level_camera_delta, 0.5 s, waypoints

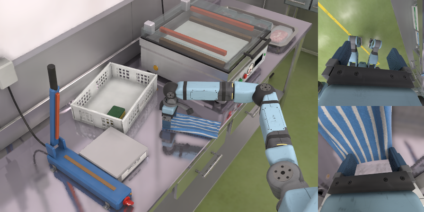R 60 1201 1260, -2 100 -4, -32 -5 -95, 84. L -30 1041 435, 0 100 0, -15 0 99, 94. Camera 2071, 1 66 75, 100 -1 0

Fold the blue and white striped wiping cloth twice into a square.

R500503500 L500500500
